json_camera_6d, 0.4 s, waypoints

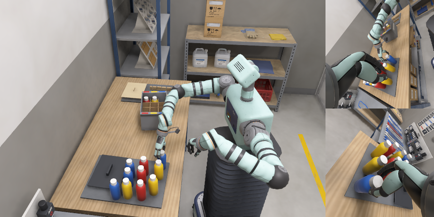R -8 258 1615, 8 72 69, -49 63 -60, 44, tips 12 11 105, 18 68 105, 3 67 106. L 149 211 1330, -4 78 63, 60 52 -61, 12, tips 12 -27 105, 17 -52 105, 4 -51 106. Base. Camera 1307, -1 -80 -60
{"right": {"position": [-0.008, 0.258, 1.615], "rotation": [0.870, 0.286, -0.401, -0.486, 0.632, -0.604], "gripper": 0.044, "thumb": [0.012, 0.011, 0.105], "index": [0.018, 0.068, 0.105], "middle": [0.003, 0.067, 0.106]}, "left": {"position": [0.149, 0.211, 1.330], "rotation": [0.801, -0.350, 0.486, 0.597, 0.519, -0.611], "gripper": 0.012, "thumb": [0.012, -0.027, 0.105], "index": [0.017, -0.052, 0.105], "middle": [0.004, -0.051, 0.106]}, "base": [0.000, 0.000, 0.000]}

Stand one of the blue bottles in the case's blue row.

{"right": {"position": [-0.009, 0.257, 1.615], "rotation": [0.870, 0.286, -0.401, -0.486, 0.632, -0.604], "gripper": 0.029, "thumb": [0.012, 0.019, 0.105], "index": [0.018, 0.060, 0.105], "middle": [0.004, 0.058, 0.106]}, "left": {"position": [0.149, 0.211, 1.330], "rotation": [0.801, -0.350, 0.485, 0.597, 0.519, -0.611], "gripper": 0.012, "thumb": [0.012, -0.027, 0.105], "index": [0.018, -0.052, 0.105], "middle": [0.004, -0.052, 0.106]}, "base": [0.000, 0.000, 0.000]}
